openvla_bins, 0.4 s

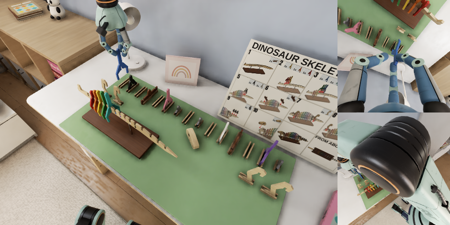R -172 -214 645, 0 62 78, -82 -45 36, 18, tips 0 -22 146, 12 7 148, -13 7 148. Base. Camera 600, 0 -63 -78

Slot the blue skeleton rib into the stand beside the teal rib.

150 173 70 129 130 129 5 128 128 128 128 128 128 128 128 128 128 128 128
